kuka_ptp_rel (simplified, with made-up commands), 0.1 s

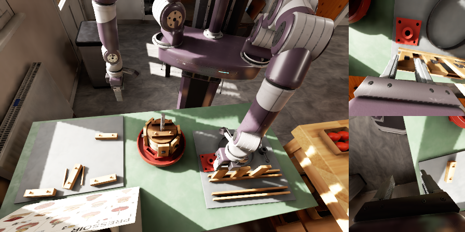R joints 54 8 76 91 2 5 15, 203 -384 132, 0 0 -100, 95 32 0, 70. L joints -6 48 28 88 0 16 23, 452 148 121, 0 0 -100, -31 95 0, 45. Torso joints 881. Base. Camera 744 -41 760, -60 -6 -80, -22 97 9

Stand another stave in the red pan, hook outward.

R: PTP_REL {A1 -0.03, A2 0.03, A3 -0.02, A4 -0.02, A5 -0.03, A6 0.02, A7 0.06}
L: PTP_REL {A1 -0.15, A2 -1.13, A3 -0.16, A4 0.73, A5 -0.01, A6 0.57, A7 0.16}
L: GRIP(35.0)
